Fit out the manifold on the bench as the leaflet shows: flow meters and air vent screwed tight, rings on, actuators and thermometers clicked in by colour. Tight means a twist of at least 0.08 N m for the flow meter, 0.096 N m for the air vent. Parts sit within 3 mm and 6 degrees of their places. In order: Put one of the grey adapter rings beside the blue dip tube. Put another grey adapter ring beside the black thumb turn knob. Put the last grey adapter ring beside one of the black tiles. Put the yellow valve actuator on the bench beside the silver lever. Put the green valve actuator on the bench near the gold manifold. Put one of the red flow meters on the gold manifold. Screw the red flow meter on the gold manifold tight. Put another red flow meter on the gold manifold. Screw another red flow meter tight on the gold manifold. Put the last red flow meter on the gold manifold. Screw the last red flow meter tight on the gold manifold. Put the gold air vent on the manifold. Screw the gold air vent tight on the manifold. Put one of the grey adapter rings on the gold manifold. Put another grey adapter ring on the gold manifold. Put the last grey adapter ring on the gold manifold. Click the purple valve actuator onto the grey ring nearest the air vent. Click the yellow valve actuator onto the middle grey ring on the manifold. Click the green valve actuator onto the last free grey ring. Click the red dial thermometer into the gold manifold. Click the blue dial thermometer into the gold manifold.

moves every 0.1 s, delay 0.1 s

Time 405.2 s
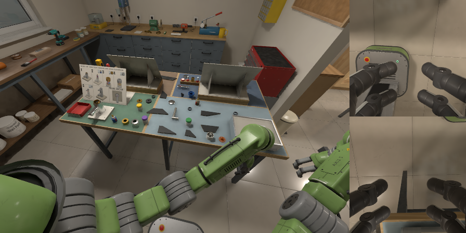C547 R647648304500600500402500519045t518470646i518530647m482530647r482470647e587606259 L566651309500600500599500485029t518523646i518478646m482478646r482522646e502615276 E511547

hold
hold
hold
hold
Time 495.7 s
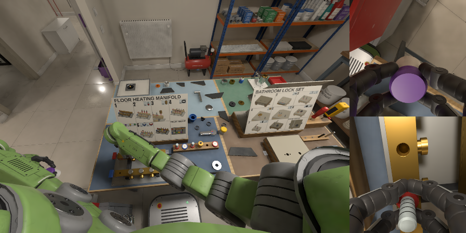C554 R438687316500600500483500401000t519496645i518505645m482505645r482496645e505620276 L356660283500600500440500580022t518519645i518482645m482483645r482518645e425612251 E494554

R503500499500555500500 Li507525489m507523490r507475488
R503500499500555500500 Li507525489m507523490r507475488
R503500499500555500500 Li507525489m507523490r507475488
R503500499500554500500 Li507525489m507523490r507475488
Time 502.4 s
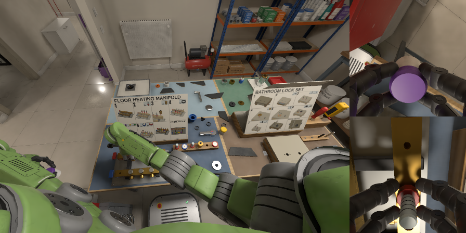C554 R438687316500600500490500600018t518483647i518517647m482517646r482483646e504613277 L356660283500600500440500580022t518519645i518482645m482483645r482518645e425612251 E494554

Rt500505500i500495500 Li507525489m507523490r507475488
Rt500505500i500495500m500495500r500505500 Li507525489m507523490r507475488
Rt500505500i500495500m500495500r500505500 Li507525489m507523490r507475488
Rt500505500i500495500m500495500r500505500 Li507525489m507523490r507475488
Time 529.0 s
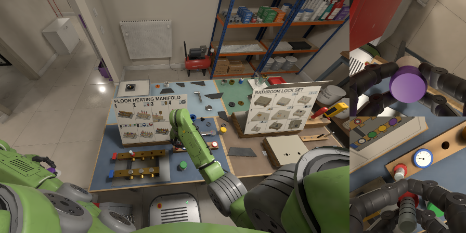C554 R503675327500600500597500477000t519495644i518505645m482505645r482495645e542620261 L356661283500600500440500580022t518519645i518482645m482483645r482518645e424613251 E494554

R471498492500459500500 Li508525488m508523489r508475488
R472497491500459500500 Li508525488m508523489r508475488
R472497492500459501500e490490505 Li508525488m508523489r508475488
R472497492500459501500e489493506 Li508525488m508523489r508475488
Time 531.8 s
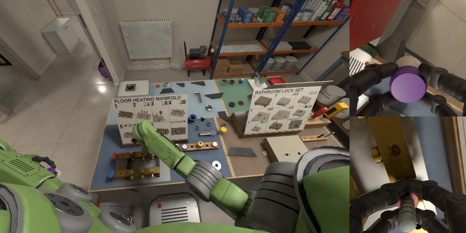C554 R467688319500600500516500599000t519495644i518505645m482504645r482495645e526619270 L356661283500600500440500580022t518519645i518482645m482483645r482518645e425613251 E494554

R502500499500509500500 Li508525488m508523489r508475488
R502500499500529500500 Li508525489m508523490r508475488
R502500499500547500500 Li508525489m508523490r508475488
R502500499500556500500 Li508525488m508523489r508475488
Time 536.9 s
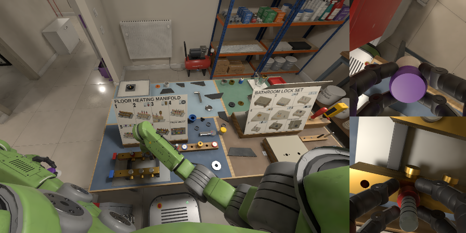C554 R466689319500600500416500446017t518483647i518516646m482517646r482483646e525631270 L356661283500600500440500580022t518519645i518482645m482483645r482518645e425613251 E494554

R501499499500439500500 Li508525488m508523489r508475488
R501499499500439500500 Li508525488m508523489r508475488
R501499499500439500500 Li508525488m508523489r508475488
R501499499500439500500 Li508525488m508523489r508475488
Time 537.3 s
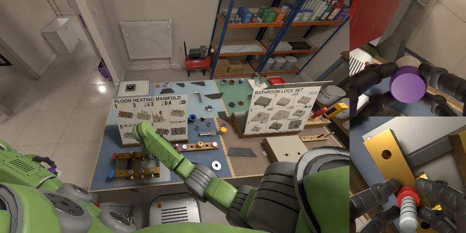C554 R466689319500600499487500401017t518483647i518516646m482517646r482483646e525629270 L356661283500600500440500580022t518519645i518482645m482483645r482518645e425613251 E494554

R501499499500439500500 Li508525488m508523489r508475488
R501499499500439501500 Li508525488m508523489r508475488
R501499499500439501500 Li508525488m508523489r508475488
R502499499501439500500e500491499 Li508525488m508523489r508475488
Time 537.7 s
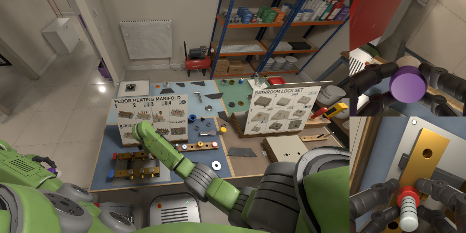C554 R466689319500600499568499426017t518483647i518516646m482517646r482483646e525627270 L356661283500600500440500580022t518519645i518482645m482483645r482518645e425613251 E494554

R501499499501439500500 Li508525488m508523489r508475488
R501499499500439500500 Li508525488m508523489r508475488
R501499499500439500500 Li508525488m508523489r508475488
R501499499500439500500 Li508525488m508523489r508475488
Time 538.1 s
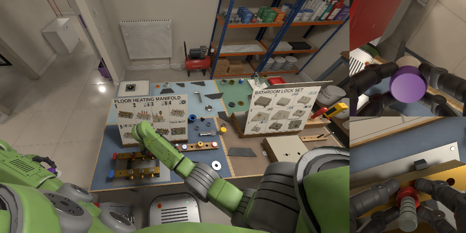C554 R466688319501600500600499504017t518483647i518516646m482517646r482483646e525624270 L356661283500600500440500580022t518519645i518482645m482483645r482518645e425613251 E494554

R501499499500439500500 Li508525488m508523489r508475488
R501499499500439501500 Li508525488m508523489r508475488
R502499500500439501500 Li508525488m508523489r508475488
R502499499500439500500 Li508525488m508523489r508475488
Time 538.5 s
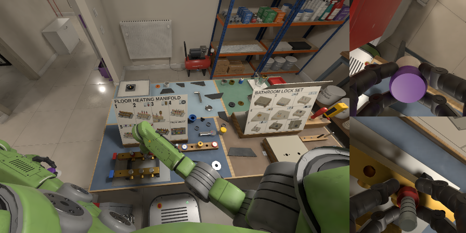C554 R466688319500600500561500579017t518483647i518516646m482517646r482483646e526621269 L356661283500600500440500580022t518519645i518482645m482483645r482518645e425613251 E494554

R501499499500448500500 Li508525488m508523489r508475488
R501499499500470500500 Li508525489m508523490r508475488
Li508525489m508523490r508475488
Li508525488m508523489r508475488
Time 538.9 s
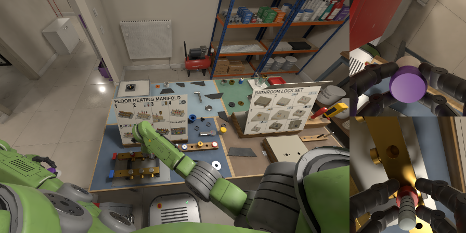C554 R466688319500600500517500599017t518483647i518516646m482517646r482483646e525620270 L356661283500600500440500580022t518519645i518482645m482483645r482518645e425613251 E494554

Li508525488m508523489r508475488
Rt500505500i500496500m500496500r500504500 Li508525489m508523490r508475488
Ri500495500m500495500r500505500 Li508525489m508523490r508475488
Rt500505500 Li508525488m508523489r508475488
Rt500505500i500495500m500495500r500505500 Li508525488m508523489r508475488
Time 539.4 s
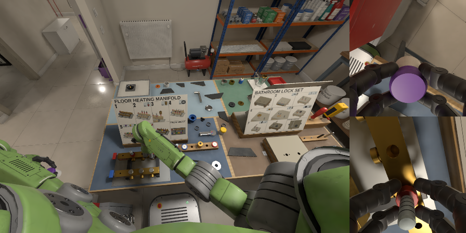C554 R466688319500600500518500598010t518488647i518513647m482513647r482486647e525620270 L356661283500600500440500580022t518519645i518482645m482483645r482518645e425613251 E494554

Rt500505500i500495500m500495500r500505500 Li508525489m508523490r508475488
Rt500505500i500495500m500495500r500505500 Li508525489m508523490r508475488
Rt500500499i500495500m500495500r500505500 Li508525488m508523489r508475488
Rt500501500i500499500m500497500r500501500 Li508525488m508523489r508475488
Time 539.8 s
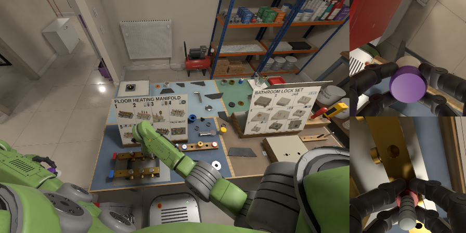C554 R466688319500600500518500598001t519492647i518508647m482509647r482491647e525620270 L356661283500600500440500580022t518519645i518482645m482483645r482518645e425613251 E494554

Rt500512494i500484492m500485492r500516492 Li508525489m508523490r508475488
Rt500524487i500470481m500471481r500530481 Li508525489m508523490r508475488
R501500499500508500500t500526485i500466477m500467477r500534477 Li508525488m508523489r508475488
R501499499500528500500 Li508525488m508523489r508475488
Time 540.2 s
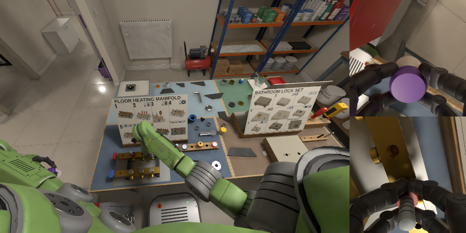C554 R466689319500600500521500598000t519495645i518505645m482505645r482494645e525620269 L356661283500600500440500580022t518519645i518482645m482483645r482518645e425613251 E494554

R501499499500547500500i500468479m500470480 Li508525489m508523490r508475488
R501499499500555500500t499523485i500466477m500468478r500533477 Li508525489m508523490r508475488
R501498499501557500500t499526482i500463472m500464473r500537473e500503500 Li508525488m508523489r508475488
R501499499501557500500t499529480i500460468m500461469r500540469 Li508525488m508523489r508475488
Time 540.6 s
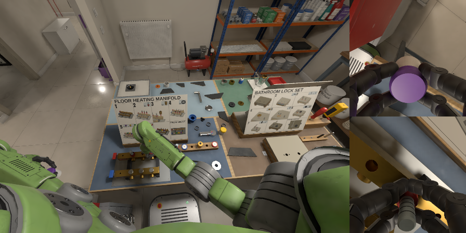C554 R466689319500600500581500559000t519496645i518505645m482504645r482495645e525622269 L356661283500600500440500580022t518519645i518482645m482483645r482518645e425613251 E494554

R501499499500557500500t499530478i500458465m500460467r500541466 Li508525488m508523489r508475488
R501498500500557501500 Li508525489m508523490r508475488
R501499500500557500500 Li508525488m508523489r508475488
R501499500500556500500 Li508525488m508523489r508475488
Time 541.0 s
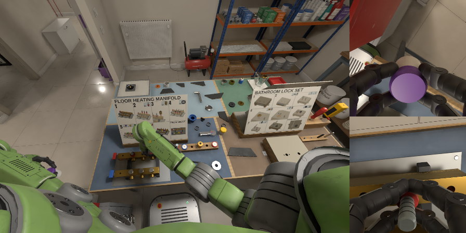C554 R466689319500600500598500482000t519496645i518505645m482504645r482495645e526625269 L356661283500600500440500580022t518519645i518482645m482483645r482518645e425613251 E494554

R501499500500557500500 Li508525488m508523489r508475488
R501498500500557500500 Li508525489m508523490r508475488
R501498500500557500500 Li508525488m508523489r508475488
R501499500501557500500 Li508525488m508523489r508475488
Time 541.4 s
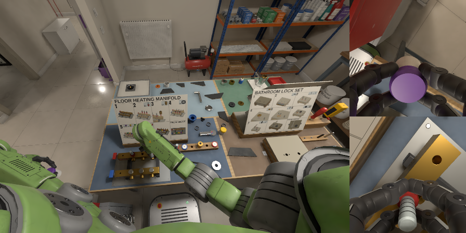C554 R466689319500600499555499416000t519496645i518505645m482504645r482495645e526627270 L356661283500600500440500580022t518519645i518482645m482483645r482518645e425613251 E494554

R501499500501556500500 Li508525488m508523489r508475488
R501498500500556500500 Li508525489m508523490r508475488
R501498500500557500500 Li508525488m508523489r508475488
R501499500500557500500 Li508525488m508523489r508475488
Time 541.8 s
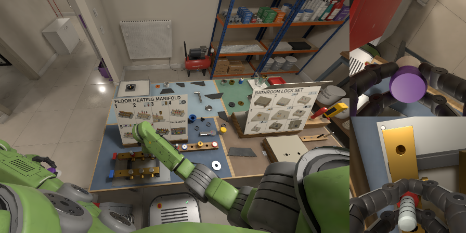C554 R466689319500600500478500402000t519496645i518506645m482504645r482495645e525630270 L356661283500600500440500580022t518519645i518482645m482483645r482518645e425613251 E494554

R501499500500557500500 Li508525488m508523489r508475488
R502498500500557500500 Li508525489m508523490r508475488
R502498500500557500500 Li508525488m508523489r508475488
R501499500500556500500 Li508525488m508523489r508475488
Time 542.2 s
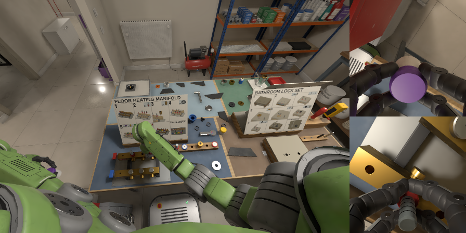C554 R466689319500600500414500449000t519496645i518505645m482504645r482495645e525632270 L356661283500600500440500580022t518519645i518482645m482483645r482518645e425613251 E494554

R502499500500556500500 Li508525488m508523489r508475488
R502498500500557500500 Li508525489m508523490r508475488
R502499500500557500500 Li508525488m508523489r508475488
R501499499501557500500 Li508525488m508523489r508475488
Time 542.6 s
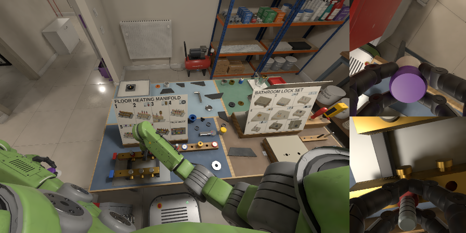C554 R466689319500600499404500527000t519496645i518505645m482504645r482495645e525634270 L356661283500600500440500580022t518519645i518482645m482483645r482518645e425613251 E494554

R502499499501557500500 Li508525488m508523489r508475488
R502499499500556501500 Li508525489m508523490r508475488
R501499500500548501500 Li508525488m508523489r508475488
R501498499500528500500 Li508525488m508523489r508475488
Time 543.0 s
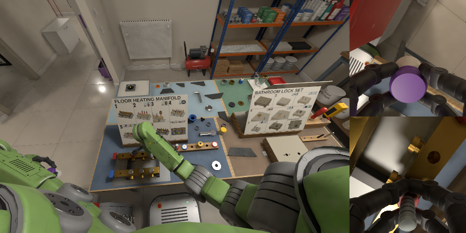C554 R466689319500600500449500586000t519496645i518505645m482504645r482495645e525636270 L356661283500600500440500580022t518519645i518482645m482483645r482518645e425613251 E494554

Ri500458466 Li508525488m508523489r508475488
Li508525488m508523489r508475488
Rt499526483i500462472m500464473r500537473 Li508525488m508523489r508475488
Rt499521487i500468479m500470480r500530480 Li508525488m508523489r508475488
Li508525488m508523489r508475488
Li508525488m508523489r508475488
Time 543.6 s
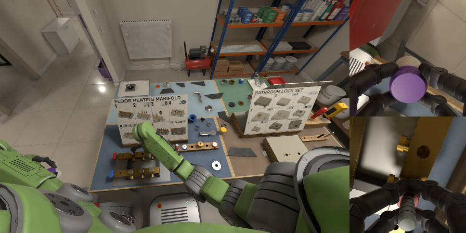C554 R466689319500600500457500590000t519496645i518506645m482505645r482495645e525636270 L356661283500600500440500580022t518519645i518482645m482483645r482518645e425613251 E494554

Li508525488m508523489r508475488
Li508525488m508523489r508475488
Li508525488m508523489r508475488
Li508525488m508523489r508475488
Li508525488m508523489r508475488
Rt499516490i500475484m500476485r500524485 Li508525488m508523489r508475488
Rt500502497i500492494m500493495r500508495 Li508525488m508523489r508475488
Rt500490501i500508500m500509501r500492501 Li508525488m508523489r508475488
Rt499488502i500511502m500512502r500489502 Li508525488m508523489r508475488
Rt499490502i500511502 Li508525488m508523489r508475488
Rt499494502i500508502r500491502 Li508525489m508523490r508475488
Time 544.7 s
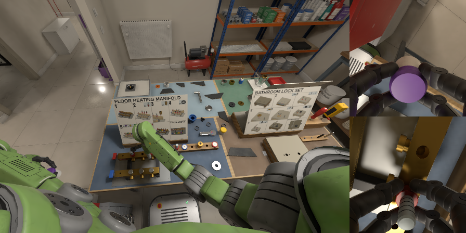C554 R466689319500600500457500590013t518485646i518514646m482514646r482486646e525636270 L356661283500600500440500580022t518519645i518482645m482483645r482518645e425613251 E494554

Rt500498500i500503500r500496500 Li508525489m508523490r508475488
R502499499500499500500r500499500 Li508525488m508523489r508475488
R502499500500481500500 Li508525488m508523489r508475488
R501499500500458500500e500493500 Li508525489m508523490r508475488
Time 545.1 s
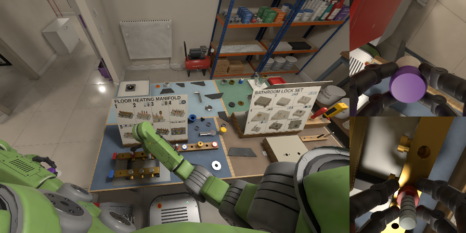C554 R466688319500600500448500586018t518483646i518517646m482516647r482483647e525636270 L356661283500600500440500580022t518519645i518482645m482483645r482518645e425613251 E494554

R501500499500443500500 Li508525489m508523490r508475488
R501499499500439500500 Li508525488m508523489r508475488
R501499499500439500500 Li508525488m508523489r508475488
R501499499500439500500 Li508525489m508523490r508475488
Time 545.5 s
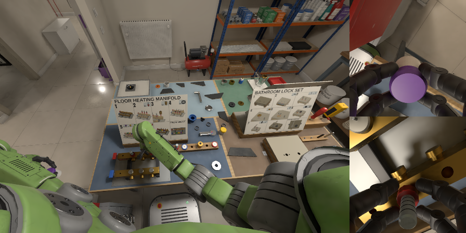C554 R466688319500600500402500519018t518483646i518517646m482516647r482483647e525633270 L356661283500600500440500580022t518519645i518482645m482483645r482518645e425613251 E494554

R501500499500439500500 Li508525489m508523490r508475488
R501499499500439500500 Li508525488m508523489r508475488
R501499499500439500500 Li508525488m508523489r508475488
R501499499500439500500 Li508525489m508523490r508475488
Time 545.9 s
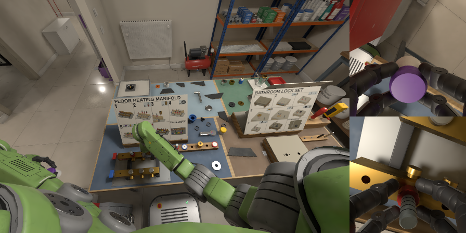C554 R466688319500600500422500437018t518483646i518517646m482516647r482483647e525631270 L356661283500600500440500580022t518519645i518482645m482483645r482518645e425613251 E494554

R501500499500439501500 Li508525489m508523490r508475488
R501500499500439500500 Li508525488m508523489r508475488
R501500499500439500500 Li508525488m508523489r508475488
R501499499500439500500e500491500 Li508525489m508523490r508475488
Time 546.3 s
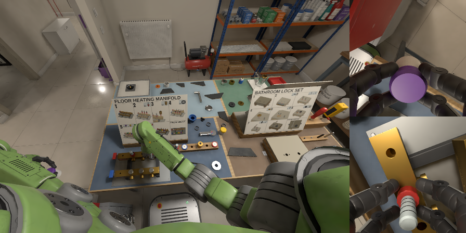C554 R466689319500600500497500400018t518483646i518517646m482516647r482483647e525629270 L356661283500600500440500580022t518519645i518482645m482483645r482518645e425613251 E494554

R501499499500439500500 Li508525489m508523490r508475488
R501499499501439500500 Li508525488m508523489r508475488
R501499499500439501500 Li508525488m508523489r508475488
R501499499500439501500 Li508525488m508523489r508475488
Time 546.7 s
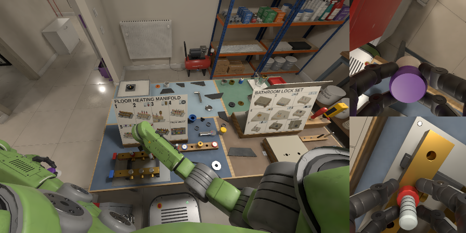C554 R466689319500600500575500434018t518483646i518517646m482516647r482483647e525626269 L356661283500600500440500580022t518519645i518482645m482483645r482518645e425613251 E494554

R502499499500439500500 Li508525489m508523490r508475488
R502499499501439500500 Li508525488m508523489r508475488
R501499500500439500500 Li508525488m508523489r508475488
R501500499500439500500 Li508525488m508523489r508475488
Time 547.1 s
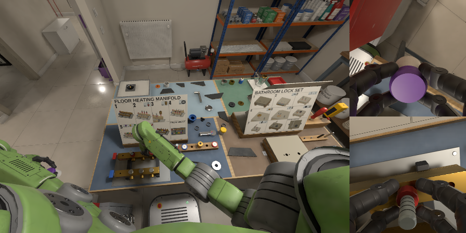C554 R466689319500600500599500514018t518483646i518517646m482516647r482483647e525624269 L356661283500600500440500580022t518519645i518482645m482483645r482518645e425613251 E494554

R501499499500439500500 Li508525489m508523490r508475488
R501500499500440500500e500490500 Li508525488m508523489r508475488
R501499500500439501500 Li508525488m508523489r508475488
R501499499500441501500 Li508525488m508523489r508475488
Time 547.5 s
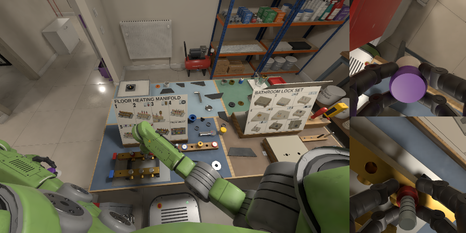C554 R466689319500600500553500585018t518483646i518517646m482516647r482483647e525620270 L356661283500600500440500580022t518519645i518482645m482483645r482518645e425613251 E494554

R502499499500459500500 Li508525489m508523490r508475488
R501499499500482500500 Li508525488m508523489r508475488
R501499499500496500500 Li508525488m508523489r508475488
Li508525488m508523489r508475488
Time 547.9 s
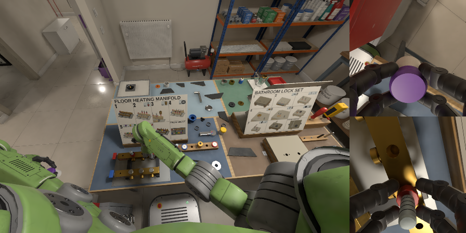C554 R466689319500600500519500598018t518483646i518517646m482516647r482483647e525619270 L356661283500600500440500580022t518519645i518482645m482483645r482518645e425613251 E494554

Rt500501500i500499500m500498500r500502500 Li508525488m508523489r508475488
Rt500505500i500496500m500495500r500506500 Li508525488m508523489r508475488
Li508525488m508523489r508475488
Rt500505500i500496500m500495500r500506500 Li508525488m508523489r508475488
Rt500505500i500495500m500495500r500506500 Li508525488m508523489r508475488
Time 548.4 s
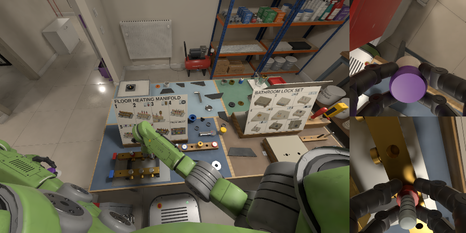C554 R466688319500600500519500598010t518488646i518513646m482512647r482489647e525619270 L356661283500600500440500580022t518519645i518482645m482483645r482518645e425613251 E494554

Rt500505500m500495500r500506500 Li508525488m508523489r508475488
Rt500505500i500495500m500495500r500506500 Li508525488m508523489r508475488
Rt500505500i500495500m500495500 Li508525488m508523489r508475488
R501500500500501500500t500505500i500495500 Li508525488m508523489r508475488
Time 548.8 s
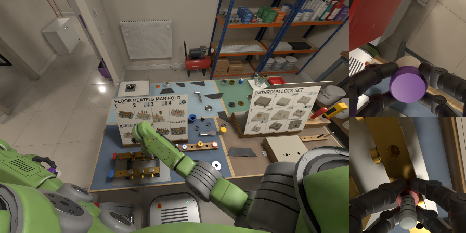C554 R466688319500600500519500598001t518492647i518509647m482508647r482493648e525619270 L356661283500600500440500580022t518519645i518482645m482483645r482518645e425613251 E494554

R501500500500518500500t500504498i500495498m500494497r500507497 Li508525488m508523489r508475488
R501500500500540500500t500518491i500476487m500474486r500526485 Li508525488m508523489r508475488
R501500499500553500500t500528482i500463474m500461472r500539472 Li508525488m508523489r508475488
R501499499501556500500t500534475i500456463m500454461r500546460 Li508525488m508523489r508475488
